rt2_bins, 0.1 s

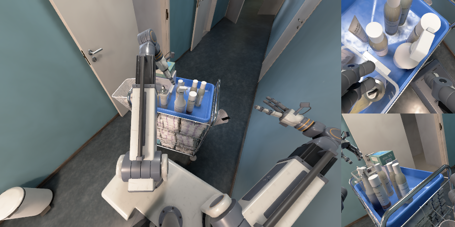R 587 -161 1245, 36 93 -9, 89 -37 -27, 126, tips 0 -75 146, 12 74 147, -12 74 147. L 519 342 1242, 28 -32 -91, -63 -77 8, 62, tips 0 42 146, 12 -37 147, -12 -37 147. Camera 24 38 1676, 50 31 -81, 52 -85 0

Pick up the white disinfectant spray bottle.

0 128 128 128 128 128 128 0 128 128 128 128 128 128 128 128 128 127 124 128 125 120 116 155 128 128 127 128 134 127 128 134 127
